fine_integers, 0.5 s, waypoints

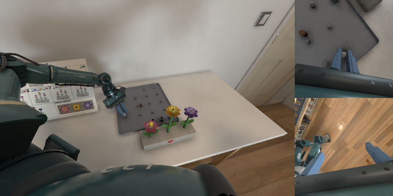R 230 -542 1149, 0 0 -100, 0 -100 0, 110. L 407 329 852, -8 -49 -87, -99 15 0, 14. Base. Head 26 44. Camera 103 36 1356, 65 31 -70, 44 -90 0
22959,-54163,114860,31413,5,2,11000,40675,32874,85177,17659,-20536,4650,1369,0,0,0,4525,7696

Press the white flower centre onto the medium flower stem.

22951,-54166,114858,31414,-1,9,11000,40956,31198,91456,17750,-20472,4683,870,6,-16,-4,4512,7691
